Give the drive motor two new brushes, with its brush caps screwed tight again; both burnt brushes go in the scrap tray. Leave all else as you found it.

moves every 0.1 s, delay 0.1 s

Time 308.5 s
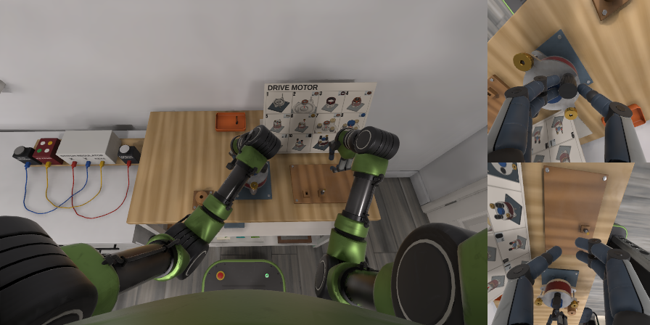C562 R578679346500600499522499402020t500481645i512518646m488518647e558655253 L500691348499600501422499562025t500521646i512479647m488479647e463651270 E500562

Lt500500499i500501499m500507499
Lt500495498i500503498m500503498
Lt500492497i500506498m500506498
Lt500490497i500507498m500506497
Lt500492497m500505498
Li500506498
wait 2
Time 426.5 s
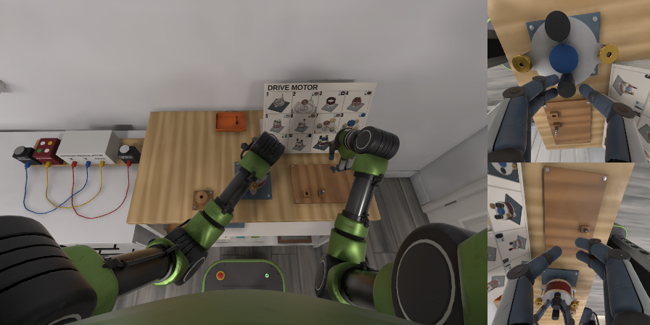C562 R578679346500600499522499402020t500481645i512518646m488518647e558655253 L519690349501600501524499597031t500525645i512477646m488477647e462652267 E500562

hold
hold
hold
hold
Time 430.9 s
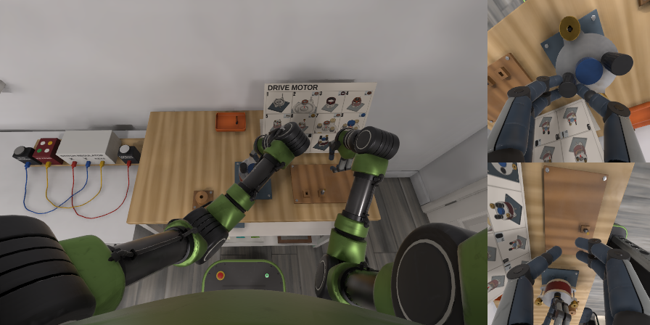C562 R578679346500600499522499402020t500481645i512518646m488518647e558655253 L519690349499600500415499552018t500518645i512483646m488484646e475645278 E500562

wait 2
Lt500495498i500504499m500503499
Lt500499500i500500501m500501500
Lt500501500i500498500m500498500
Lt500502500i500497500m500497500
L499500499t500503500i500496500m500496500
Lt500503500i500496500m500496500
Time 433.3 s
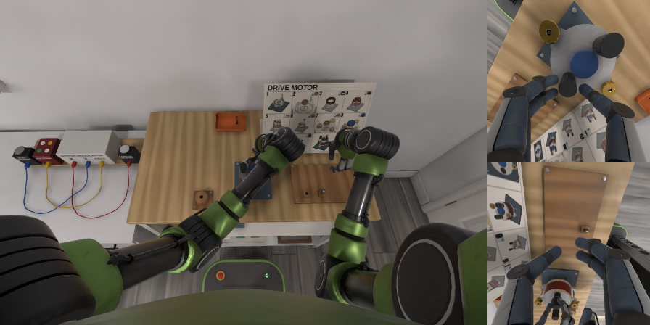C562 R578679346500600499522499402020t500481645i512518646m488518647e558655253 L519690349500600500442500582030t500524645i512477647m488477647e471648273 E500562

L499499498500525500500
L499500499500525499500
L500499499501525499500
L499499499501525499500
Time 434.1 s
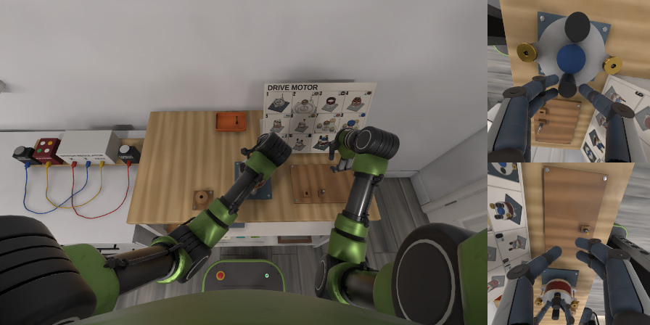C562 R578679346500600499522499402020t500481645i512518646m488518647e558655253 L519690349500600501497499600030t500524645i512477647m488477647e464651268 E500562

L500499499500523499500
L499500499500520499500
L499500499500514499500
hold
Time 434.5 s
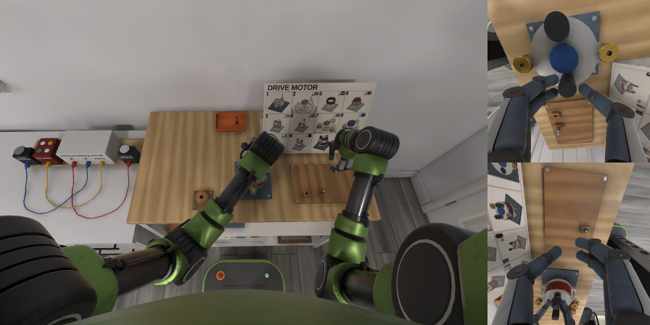C562 R578679346500600499522499402020t500481645i512518646m488518647e558655253 L519690349500600500524500597030t500524645i512477647m488477647e462652267 E500562

L499499499501503500500
hold
hold
hold
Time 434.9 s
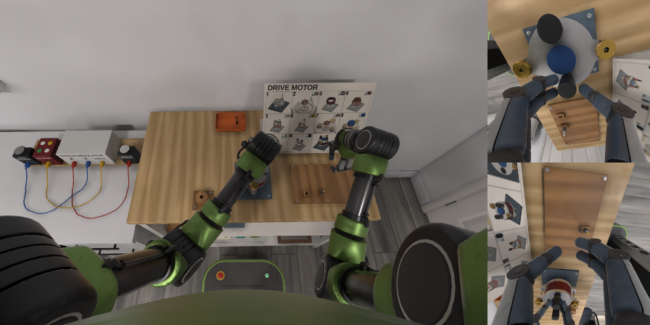C562 R578679346500600499522499402020t500481645i512518646m488518647e558655253 L519690349501600501530499595030t500524645i512477647m488477647e461652266 E500562

Lt500496500i500505500m500505500
hold
Lt500496500i500505500
Lt500496500i500505500m500505500
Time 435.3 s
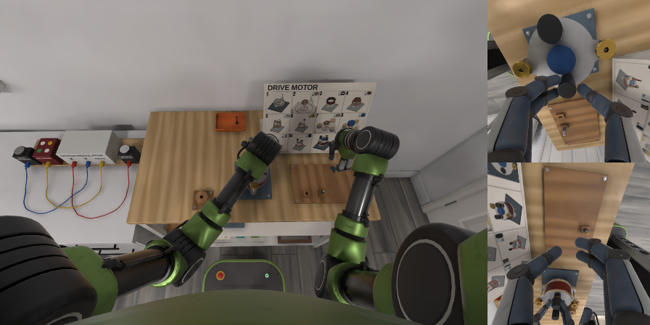C562 R578679346500600499522499402020t500481645i512518646m488518647e558655253 L519690349501600501530499595023t500521645i512481647m488480647e461652266 E500562

Lt500496500i500501500m500501500
Lt500496500
Lt500498499i500503499m500503499
Lt500494498i500507498m500507498
Lt500491496i500511497m500510497
hold
Lt500490496i500510497m500509497
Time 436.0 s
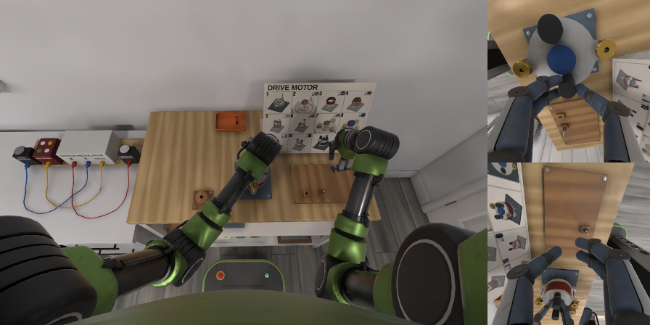C562 R578679346500600499522499402020t500481645i512518646m488518647e558655253 L519690349501600501530499595018t500518645i512482647m488483646e461652266 E500562

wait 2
L500499499500496500500
L500499499500491500500
L500499499500484500500
L499499499500479500500
L500499499500476500500
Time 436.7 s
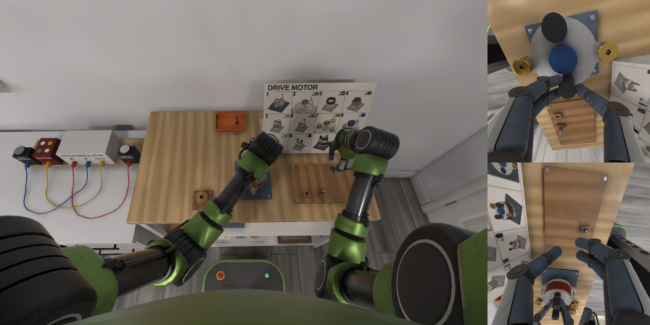C562 R578679346500600499522499402020t500481645i512518646m488518647e558655253 L519690349500600501522499598018t500518645i512483647m488483646e462652267 E500562

L500499499500475500500
L500499499500475500500
L500499499500475500500
L500499499500475500500
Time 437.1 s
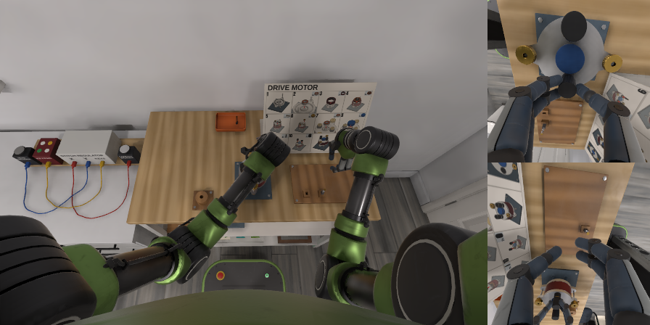C562 R578679346500600499522499402020t500481645i512518646m488518647e558655253 L519690349500600500494500600018t500518645i512483647m488483646e465651268 E500562

L500499499500475500500
L500499499500475500500
L500499499500474500500
L500499499500474501500
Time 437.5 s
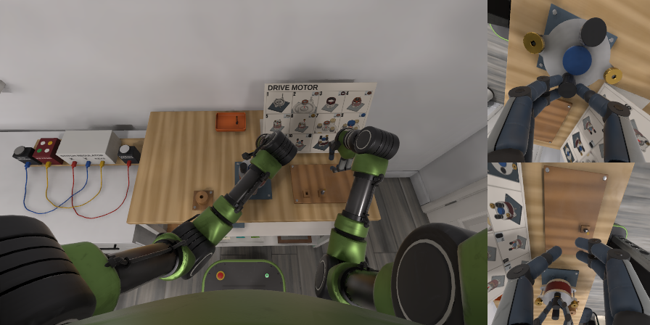C562 R578679346500600499522499402020t500481645i512518646m488518647e558655253 L519690349500600500463500593018t500518645i512483647m488483646e468649271 E500562

L500499499500474501500
L500499499500475501500
L500499499500475500500
L500499499500475500500
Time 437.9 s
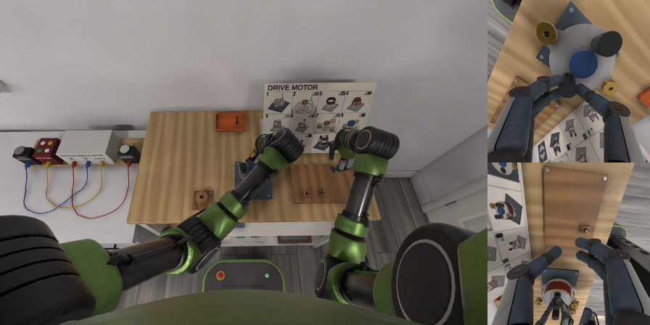C562 R578679346500600499522499402020t500481645i512518646m488518647e558655253 L519690349500600500440499580018t500518645i512483647m488484646e471648273 E500562

L500499499500475500500
L500499499500478500500
L500499499500482500500
L500499499500489500500
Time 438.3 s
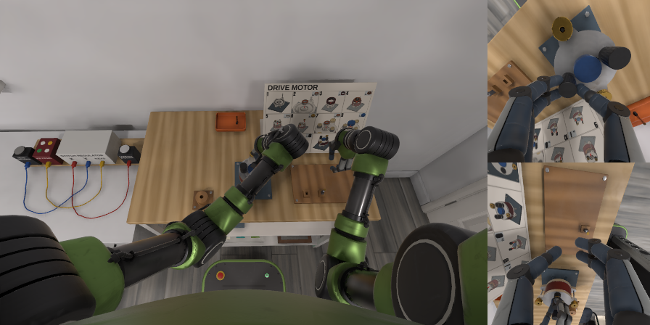C562 R578679346500600499522499402020t500481645i512518646m488518647e558655253 L519690349499600500420499561018t500518645i512483647m488484646e474646277 E500562

hold
hold
hold
Lt500492498i500507498m500505499
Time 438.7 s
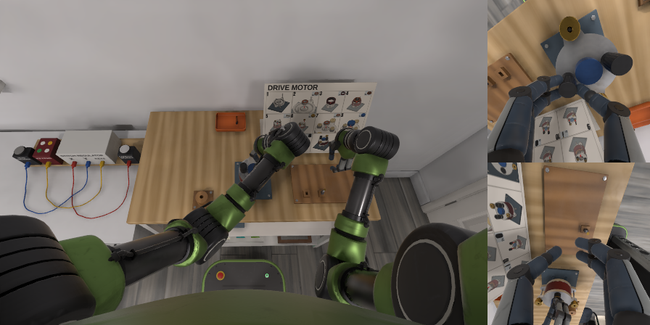C562 R578679346500600499522499402020t500481645i512518646m488518647e558655253 L519690349499600501415499552019t500519645i512483647m488484646e475645278 E500562

Lt500497499i500502499m500502499
Lt500501500i500499500m500499500
Lt500502500i500498500m500498500
Lt500503500i500496500m500496500
L500500499t500504500i500496500m500495500
Lm500496500
L499500499t500501500i500497500m500497500
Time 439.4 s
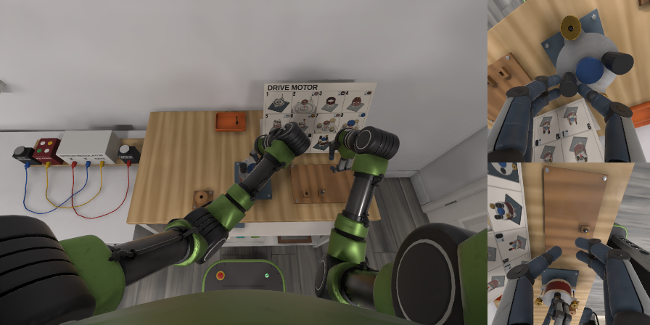C562 R578679346500600499522499402020t500481645i512518646m488518647e558655253 L519690349499600500415499553025t500522645i512479647m488480646e475645278 E500562

Lt500501500m500498500
hold
L499499499500501500500m500499500
L499499499500504500500
L499499499500509500500
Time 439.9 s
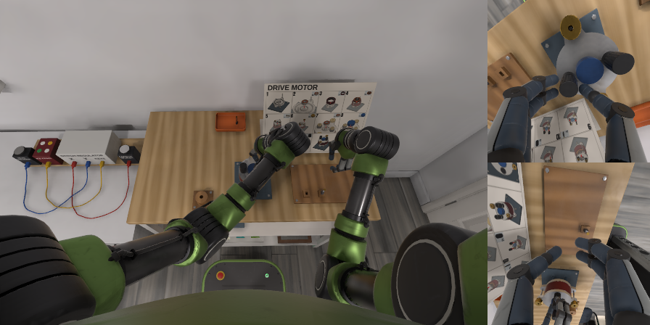C562 R578679346500600499522499402020t500481645i512518646m488518647e558655253 L519690349499600500416499554031t500524645i512477647m488477646e475645278 E500562

L499500499500515500500
L499500499500521500500
L499499498500524500500
L499499498500525499500
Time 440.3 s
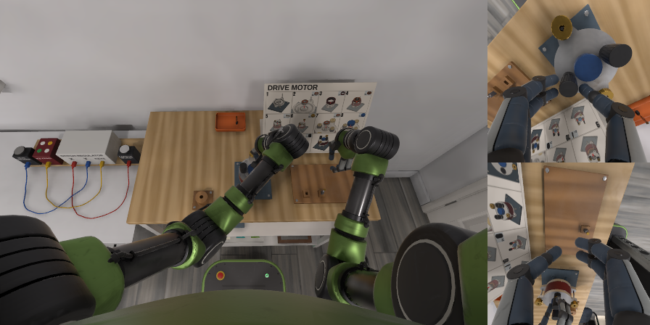C562 R578679346500600499522499402020t500481645i512518646m488518647e558655253 L519690349499600500426499567031t500524645i512477647m488477646e474646276 E500562

L499499499501525499500
L499500499501525499500
L499500499501525500500
L499499499501525500500
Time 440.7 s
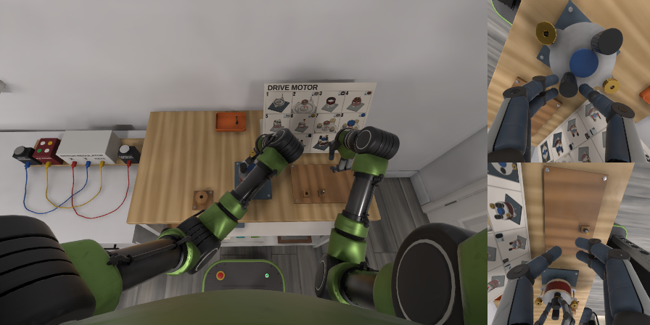C562 R578679346500600499522499402020t500481645i512518646m488518647e558655253 L519690349500600501452499588031t500524645i512477647m488477646e469649272 E500562

L499499499500525500500
L500499499500525499500
L500500499500525499500
L500499499501525499500
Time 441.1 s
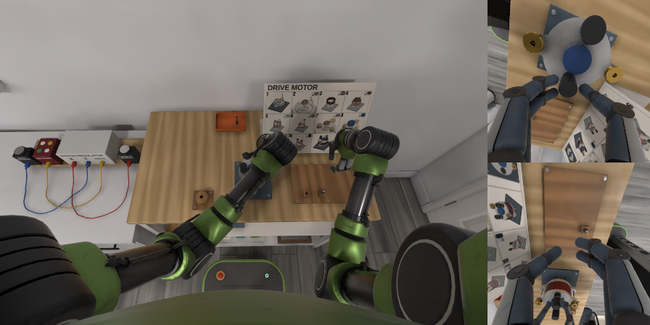C562 R578679346500600499522499402020t500481645i512518646m488518647e558655253 L519691349500600500479500598031t500524645i512477647m488477646e466650269 E500562

L499499499501525500500
L499499499500525500500
L499500499500525500500
L499499499500524499500
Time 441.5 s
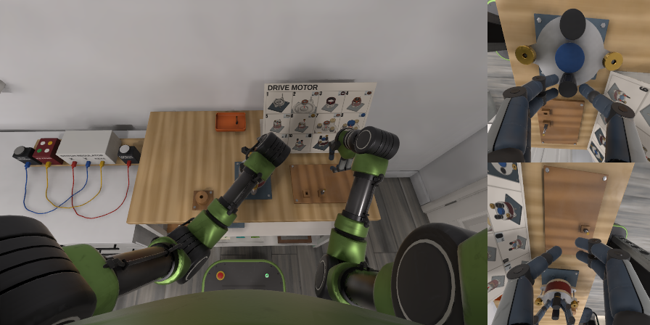C562 R578679346500600499522499402020t500481645i512518646m488518647e558655253 L519690349500600500504500600031t500524645i512477647m488477646e464651268 E500562

L499499499500521499500
L498499499500517499500
L499499499501511499500
L499499499
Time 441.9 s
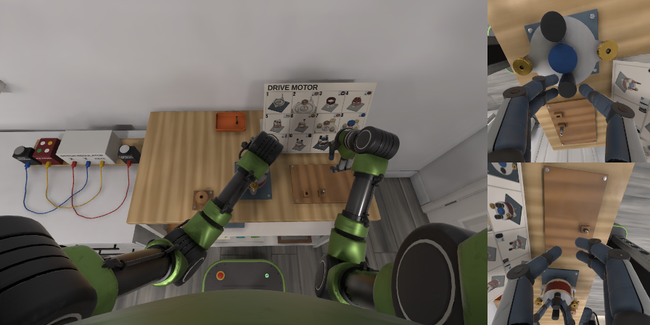C562 R578679346500600499522499402020t500481645i512518646m488518647e558655253 L519690349501600500527500596031t500524645i512477647m488477646e462652267 E500562

L499499499500502500500
hold
hold
hold
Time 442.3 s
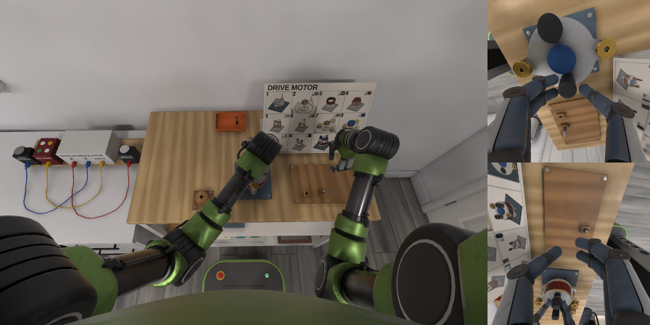C562 R578679346500600499522499402020t500481645i512518646m488518647e558655253 L519690349501600500530499595031t500524645i512477647m488477646e461652266 E500562

Lt500495500i500506500m500505500
hold
Li500506500
Lt500495500i500506499m500505500
Lt500495500i500501499m500505500
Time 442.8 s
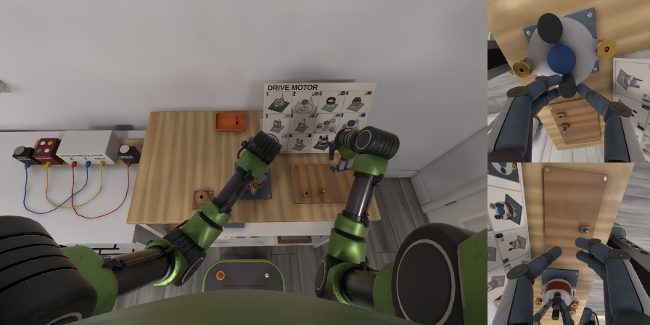C562 R578679346500600499522499402020t500481645i512518646m488518647e558655253 L519690349501600500530500595021t500520645i512481647m488482647e461652267 E500562

Lt500501500m500505500
Lt500497499i500505499m500502499
Lt500493497i500508498m500504498
Lt500492497i500509498m500505498
Lt500492497
Lm500505498
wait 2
L500499499501496500500
L500499499501491500500
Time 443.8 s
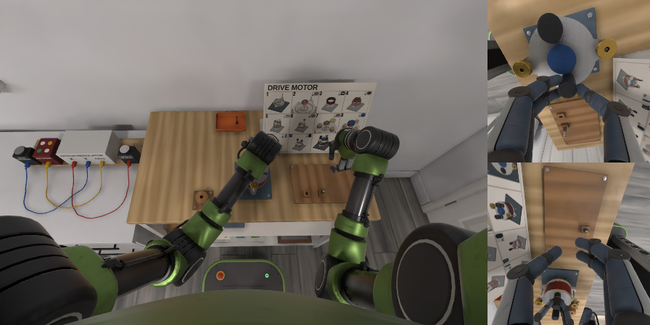C562 R578679346500600499522499402020t500481645i512518646m488518647e558655253 L519690349501600500530500595018t500518645i512482647m488483646e461652267 E500562

L500499499500484500500
L500499499500479500500
L500499499500476500500
L500499499500475500500t500492497i500509497m500506498
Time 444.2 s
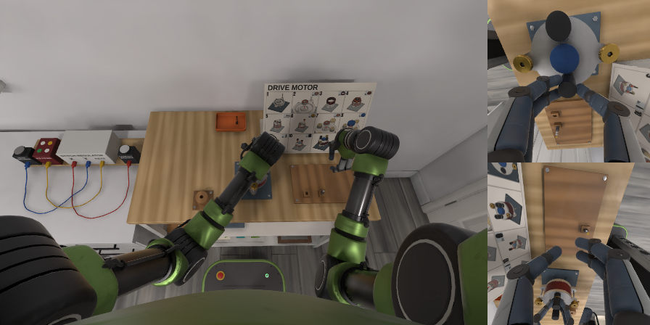C562 R578679346500600499522499402020t500481645i512518646m488518647e558655253 L519690349500600501516499599018t500518645i512482647m488483646e463652267 E500562

L499499499500475500500t500491497i500510497m500507498
L500499499500475500500t500490497
L500499499500475500500
L500499499500474500500
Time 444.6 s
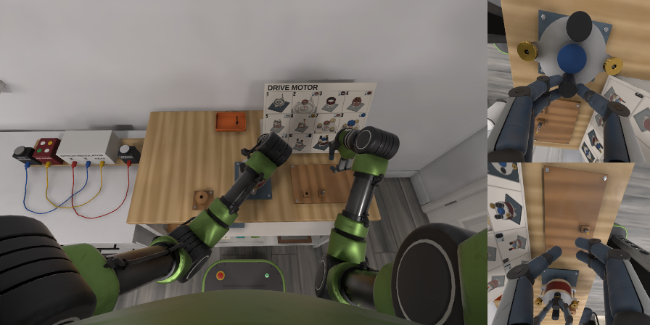C562 R578679346500600499522499402020t500481645i512518646m488518647e558655253 L519690349500600500484500599018t500518645i512482647m488484646e466650269 E500562

L500499498500474500500t500490496
L500499498500474501500
L500500499500475501500
L500500499500475500500
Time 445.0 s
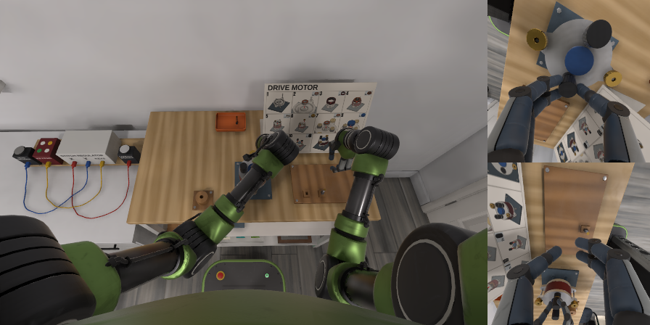C562 R578679346500600499522499402020t500481645i512518646m488518647e558655253 L519690349500600501456499590018t500518645i512483647m488484646e469649272 E500562

L500500499500475500500
L500499498500474500500
L501499498500474500500
L501499498500475500500
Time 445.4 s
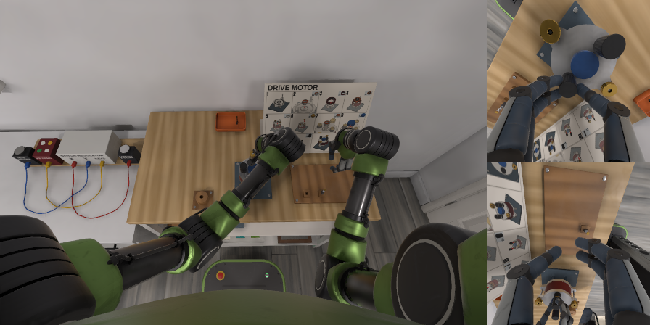C562 R578679346500600499522499402020t500481645i512518646m488518647e558655253 L519690349500600501435499576018t500518645i512483647m488485646e472647274 E500562

L501499498500478501500
L501499498500483501500
L501499498500489500500
hold
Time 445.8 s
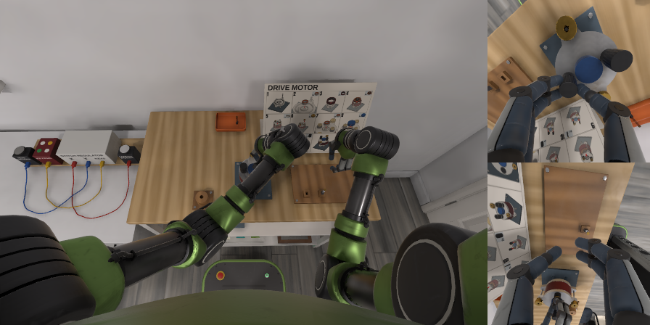C562 R578679346500600499522499402020t500481645i512518646m488518647e558655253 L520690349499600501416499555018t500519645i512483647m488485646e475645277 E500562

hold
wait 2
L500499499500500500500
hold
hold
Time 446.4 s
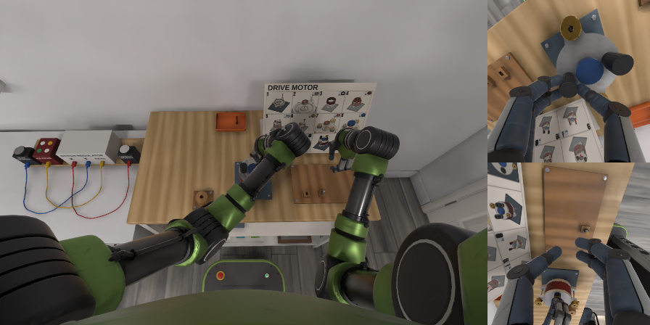C562 R578679346500600499522499402020t500481645i512518646m488518647e558655253 L520690349499600501415499552019t500520645i512483647m488485646e475645278 E500562

hold
Lt500493498i500505498m500502499
Lt500499500i500501500m500501500
Lt500501500i500499500m500499500
Lt500503500i500498500m500497500
Lt500503500i500496500m500496500
Lt500504500i500493500m500494500
Lt500504500i500495500m500494501
Lt500502500
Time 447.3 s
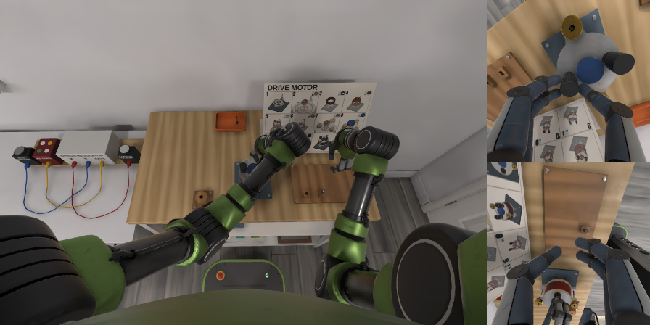C562 R578679346500600499522499402020t500481645i512518646m488518647e558655253 L520690349499600501415499552028t500524646i512478647m488480646e475645278 E500562

Lt500499500
Lt500499500
Lm500499500
hold
L499500499500502500500
L499499499500506500500
L499499499499512500500
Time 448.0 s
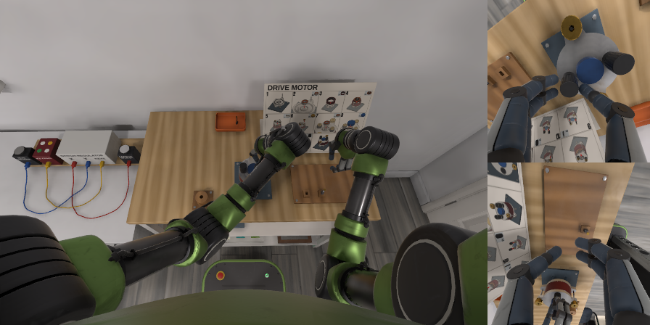C562 R578679346500600499522499402020t500481645i512518646m488518647e558655253 L520690349499600501415499553031t500525646i512476647m488477647e475645278 E500562

L499499499500517500500
L500499499500522500500
L500499499500524499500
L499499499500525499500
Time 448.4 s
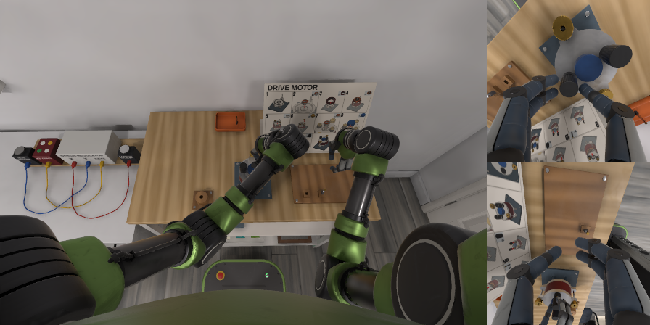C562 R578679346500600499522499402020t500481645i512518646m488518647e558655253 L520690349499600500428499569031t500525646i512476647m488477647e473647275 E500562

L499499499501525499500
L498499499501525500500
L499500499501525500500
L499499499500525500500
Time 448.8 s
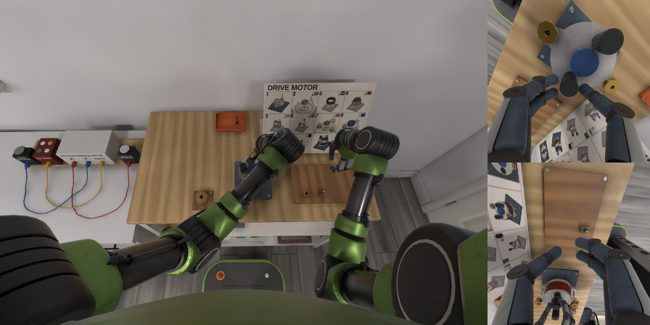C562 R578679346500600499522499402020t500481645i512518646m488518647e558655253 L520690349500600501450499587031t500525646i512476647m488477647e469649272 E500562

L499500499500525500500
L499499499500525499500
L499500499500525499500
L499500499501525499500
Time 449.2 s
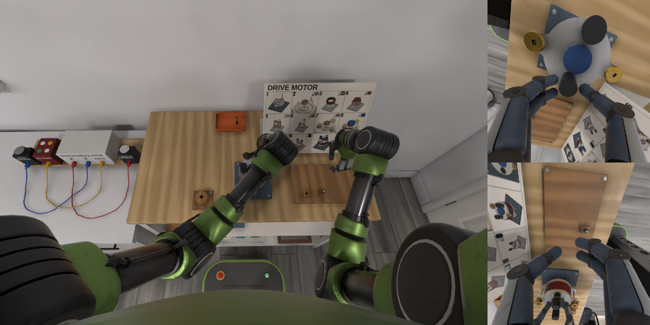C562 R578679346500600499522499402020t500481645i512518646m488518647e558655253 L519690349500600500477500597031t500525646i512476647m488477647e466650269 E500562

L499499499501525499500
L499499499501525500500
L499499499500525500500
L499500499500524500500
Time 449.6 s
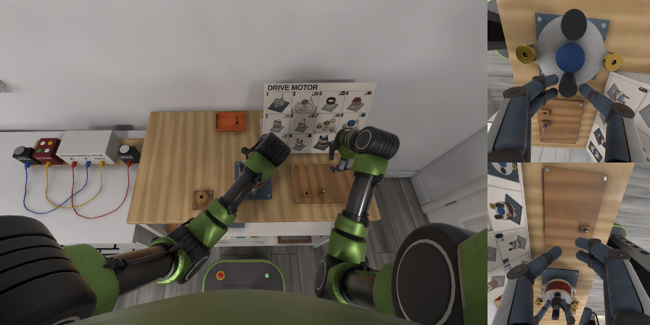C562 R578679346500600499522499402020t500481645i512518646m488518647e558655253 L519690349500600501506499600031t500525646i512476647m488477647e463651267 E500562

L499500499500520499500
L499500499500515499500
L499499499
hold
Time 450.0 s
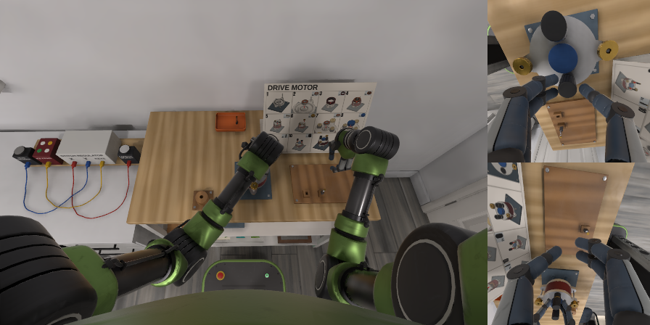C562 R578679346500600499522499402020t500481645i512518646m488518647e558655253 L519690349501600500528499596031t500525646i512476647m488477647e462652266 E500562

hold
hold
Lt500497500i500504500m500503500
Lt500495500i500506500m500506500
Lt500495500
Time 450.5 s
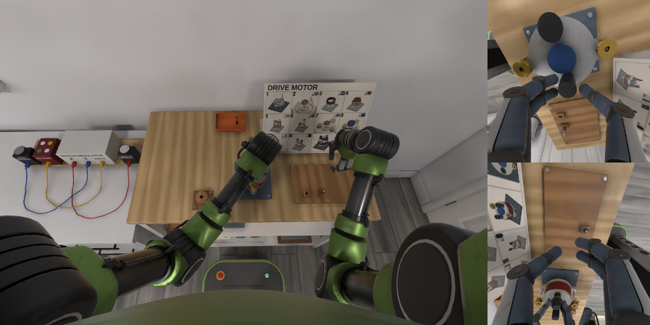C562 R578679346500600499522499402020t500481645i512518646m488518647e558655253 L519690349501600500530499595029t500523646i512478647m488478647e461652266 E500562

Lt500495500i500506500m500506500
Lt500495500i500501499m500506500
Lt500499500m500506500
Lt500498499i500504499m500502499
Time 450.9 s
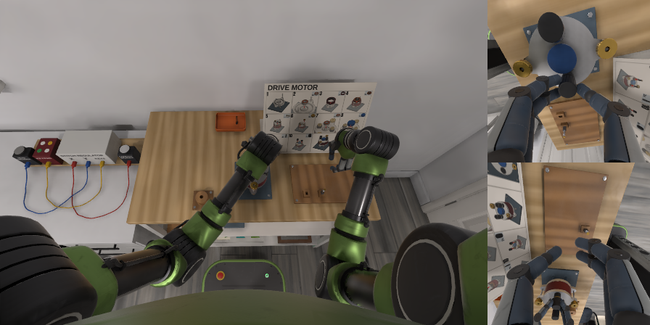C562 R578679346500600499522499402020t500481645i512518646m488518647e558655253 L519690349501600500530499595019t500519646i512482647m488484647e461652266 E500562

Lt500494498i500508498m500504498
Lt500491497i500510498m500506497
Li500508498
Li500508498
Lt500492497m500506498
hold
Li500509497
Lt500491497
L499499499500499500500m500507498
L499499499500495500500
L499499499500489500500
L500499499501483500500i500510497m500507497
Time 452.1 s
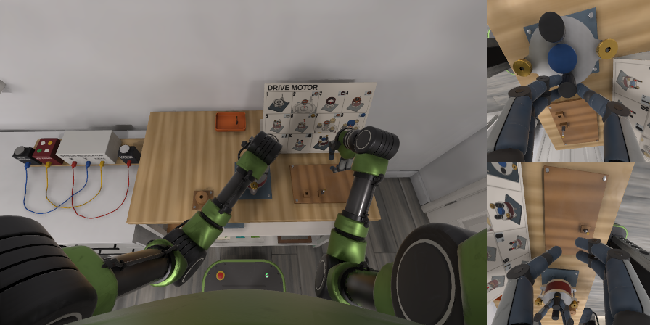C562 R578679346500600499522499402020t500481645i512518646m488518647e558655253 L519690349501600500525500597018t500518645i512482647m488484647e462652267 E500562

L500499499501478500500t500490496
L500499499500476500500
L499499499500475500500t500489496m500508497
L500499498500475500500
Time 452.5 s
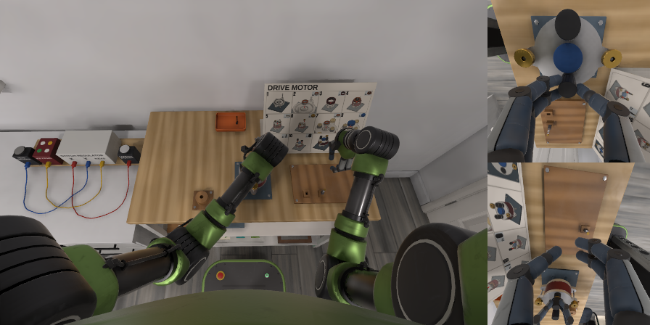C562 R578679346500600499522499402020t500481645i512518646m488518647e558655253 L519690349501600501499499600018t500518645i512482647m488485646e464651268 E500562

L500499498500475500500
L500499498500475500500
L500499498500475501500
L500499498500474501500
